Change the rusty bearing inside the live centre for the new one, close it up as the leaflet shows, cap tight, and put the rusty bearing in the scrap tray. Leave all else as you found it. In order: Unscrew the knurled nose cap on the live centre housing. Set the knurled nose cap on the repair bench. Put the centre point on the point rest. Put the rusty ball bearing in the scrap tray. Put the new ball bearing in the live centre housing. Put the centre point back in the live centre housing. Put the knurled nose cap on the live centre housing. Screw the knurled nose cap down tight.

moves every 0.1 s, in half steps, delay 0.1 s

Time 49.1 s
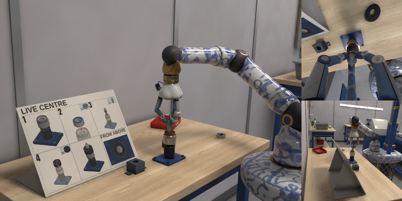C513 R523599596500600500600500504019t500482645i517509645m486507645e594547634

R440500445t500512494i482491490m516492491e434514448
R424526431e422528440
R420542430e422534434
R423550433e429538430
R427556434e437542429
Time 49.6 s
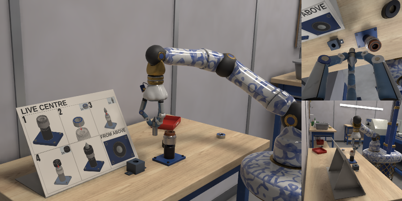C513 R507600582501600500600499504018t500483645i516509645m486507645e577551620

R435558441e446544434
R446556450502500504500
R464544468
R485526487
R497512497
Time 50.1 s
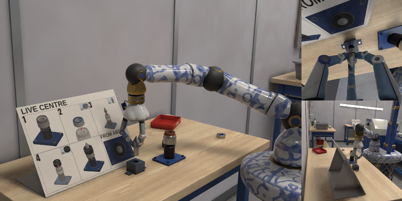C513 R492615568501600500600499503018t500483645i516509645m486507645e564562603

hold
hold
hold
R503504503t500511495i483489490m516493491
R505510504
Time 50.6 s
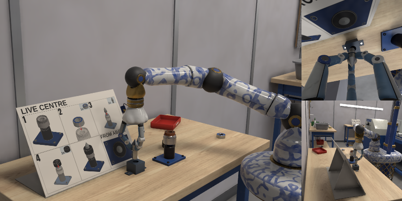C513 R491616568500600500600500503018t500483645i516509645m486507645e564562604

R505512504
R502512501
R502512501
R502514501
R502518501
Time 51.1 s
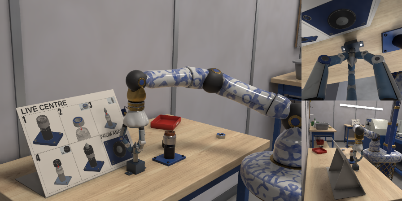C513 R492620568500600500600500503018t500483645i517508645m486507645e564563606

R500524500
R500528500
R503530500
R503526500
R500518500e496516505
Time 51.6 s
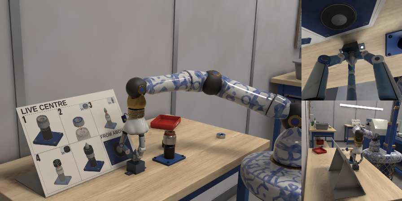C513 R492626568500600500600500503018t500483645i517508645m486507645e564566607

R500508500
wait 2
Rt500505497i490495495m508497496
Rt500501500i499500500m501500500
R500506500t500499500i501500500m499500500
R500500500t500498500i502501500m499501500
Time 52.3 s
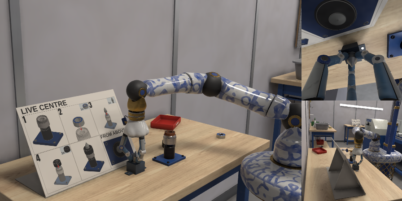C513 R492628568500600500600500503020t500482645i518509645m486508644e563567608

R500476500t500498500i502501500m498501500
R502446501t500497500i502501500m498501500
R512418511t500491501i507505501m490506501
R526408522t500487501i510507501m487508501
R547418541t500488501m488507501e538456541
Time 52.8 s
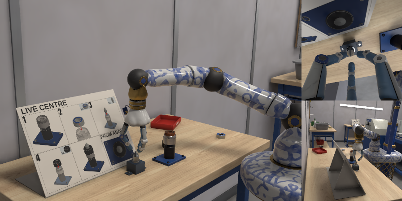C513 R493616570499600500600501503033t500475646i522512646m480511645e565562607

R563436558i506504500m493505501
R579456571
R584476574m498501501
R586494575e576484583
R580510573498502496500
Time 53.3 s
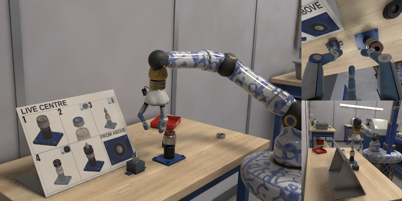C513 R512603586498600501600502504053t500465646i530517646m470517647e581550624

R562528557
R538540533
R518538513
R506526505
R502512501
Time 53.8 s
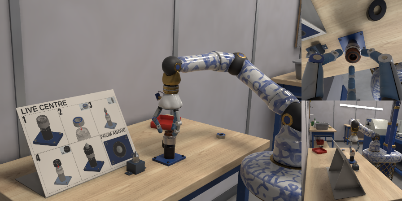C513 R524611596500600500600500503053t500465646i530517646m470517647e594551637

hold
hold
R500500500
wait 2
Rt500505500i495498500m505497500
Rt500510500i491495500m510495500
Rt500511500i490494500m511494500
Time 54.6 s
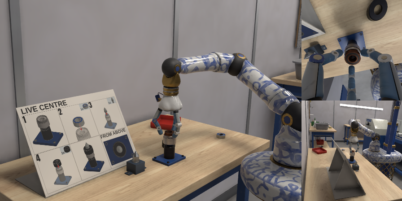C513 R524612596500600500600500503049t500468646i528516646m472516647e594552637

Rt500501500i498498499m503498499
R500498500t500503498i492495496m507496496
Rt500507496i486492493m512494493
R500494500i487493494
R500484500t500509496i485492494m512493494
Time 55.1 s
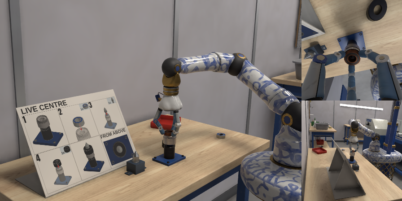C513 R524612596500600500600500503037t500474646i525514646m478512645e594552637

R499474513502502501500t500510496i484491493m514493494
R500470537502508501500t500512495i482490491m516492492
R500476567503514503500e527498518
R501488594502520504500i482490492
R499500608503526505500
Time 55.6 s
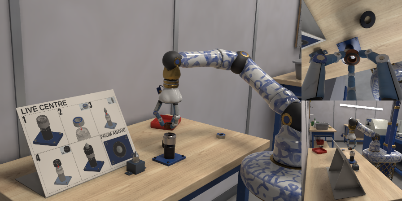C513 R524606606499600501600501495036t500474645i524514645m478511645e597550639

R499508613505526504500
R499512613505526504500
R499514613506526505500e526516522
R499514613506526505500
R499518611505526507500
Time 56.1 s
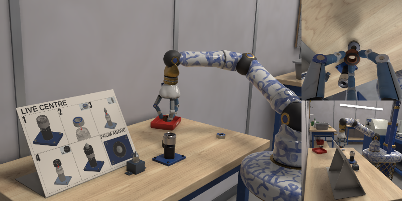C513 R523609637495600505596506472036t500474645i524514645m478511645e606552645

R499518611505526507500
R499520611505524507500
R498520612503524505500e499528513
R498522612505526507500e497532513
R499524611505526507500
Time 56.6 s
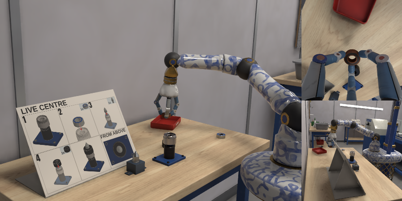C513 R523614667492599508586511450036t500474645i524514645m478511645e609558649

R499524611505524507500
R499524611503524508500
R496526611503526508500
R497526604505524507500
R496526584505518507500
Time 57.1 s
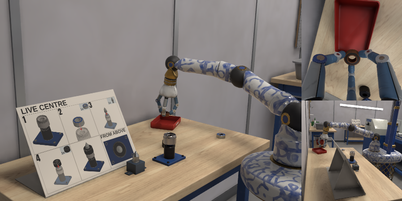C513 R523621697488599512571517432036t500474645i524514645m478511645e603567650

R497522558505512504500i483489492m516493493
R498516527503508503500
R496510507
R499504502
hold
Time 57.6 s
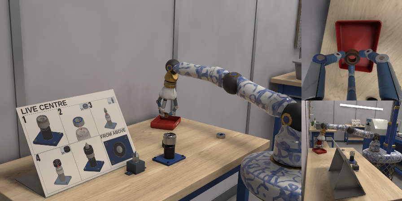C513 R523626707487598514565520426036t500474645i524513645m479512645e594574648

hold
hold
R500514506504496501500
R502530513504494501500
R505540512504494501500
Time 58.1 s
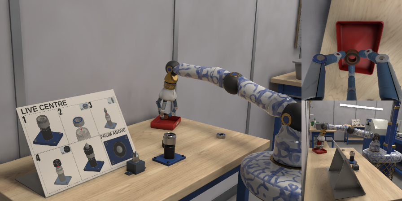C513 R523628708486598516566521428036t500474645i524513645m479512645e596574648

R503540508
R502530504502498501500e509522511
R500522503e505518507
R500510500
hold
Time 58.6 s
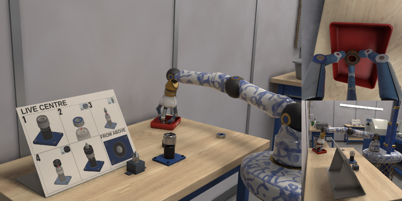C513 R523636710485597517568523430036t500474645i524513645m479512645e598579651

R500502500
hold
R500502500t500509496i486493494m512495495
Rt500503499i495497499m504498499
R500500500t500499500i501500500m499500500
Rt500499500i501501500m499501500
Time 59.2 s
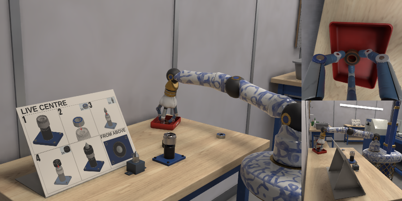C513 R523636710485597517568523430037t500473645i525513645m479511645e598579651

R500496500t500499500i501501500m499501500
R500476500t500498500i502501500m498502500
R501456498t500497500i503502500m497502500
R514454491498500499500t500497500m495503500
R530464481497500497500t500497501m495503501
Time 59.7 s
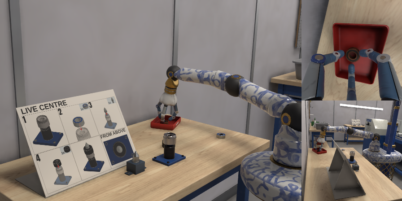C513 R523631710485597517568523430043t500470646i527514646m476513645e598576650

R554472465495500496500t500497501i501502501m496503501
R576480449493500496500i501502501e606460531
R587486440491500495500m498502501e611466525
R587490440490500494500t500499500e600468513
R587494440490500494500e593470506
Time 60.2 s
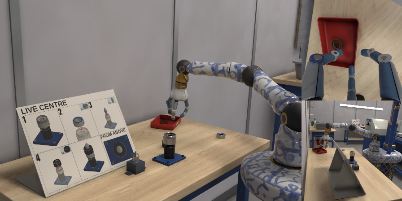C513 R538625699488598514568519429052t500466647i530517647m471517646e620566656

R587496440490500494500e588474500
R589498440491500492500e585476494
R587500440491500492500e580480490
R587504440490500494500e580482488
R588506442490500494500e578484483
